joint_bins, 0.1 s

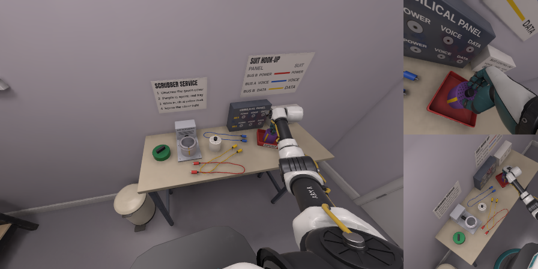R joints 43 37 49 20 -61 11, 558 -620 93, 0 0 -100, 84 -54 0, 34, tips 15 22 124, 21 71 126, 4 71 125, -12 71 122, -28 73 109. Torso joints 402. Base. Camera 77 -28 658, 69 -19 -69, -27 -96 0

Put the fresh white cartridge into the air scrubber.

128 129 132 128 124 129 87 128 128 128 128 128 128 128 128 128 128 128 128 128 128 128 128 128 128 128
